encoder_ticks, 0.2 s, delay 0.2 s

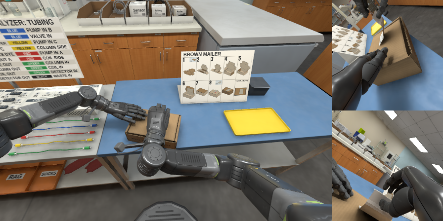R joints 40 10 -76 116 138 100 -110, 452 19 965, 70 -9 -71, 70 -9 71, 23, tips 15 27 124, 22 65 126, 4 65 125, -13 65 122, -27 67 109. L joints 77 42 -96 69 135 -55 -85, 516 175 845, 1 -18 -98, -2 98 -18, 30, tips 55 -104 75, 27 -144 97, 5 -154 101, -18 -145 98, -40 -123 85. Torso joints 308. Base. Head -3 46. Camera 87 -2 1398, 67 -4 -74, -5 -100 0
2506,2157,1185,3364,3615,3182,799,23,15,27,124,22,65,126,4,65,125,-13,65,122,-27,67,109,2920,2530,957,2835,3587,1417,1085,30,55,-104,75,27,-144,97,5,-154,101,-18,-145,98,-40,-123,85,308,0,0,2048,2016,2570

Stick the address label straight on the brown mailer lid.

2516,2153,1199,3366,3627,3182,786,23,15,27,125,22,66,126,4,64,126,-13,65,122,-28,67,109,2921,2529,956,2835,3586,1417,1086,30,55,-103,75,27,-144,97,5,-153,102,-18,-145,98,-40,-123,85,308,0,0,2048,2014,2569
